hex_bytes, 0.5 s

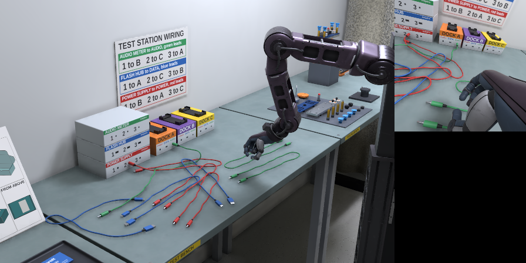R 185 719 1569, -38 90 -23, -47 3 88, 9, tips 14 24 90, 15 54 92, 5 37 62, -8 34 56, -18 33 50. Base. Camera 1642, 0 37 93, 100 -1 0

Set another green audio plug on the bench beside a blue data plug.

7727629558D78265C0E48800800800800800800800800800800800800800800800800800800
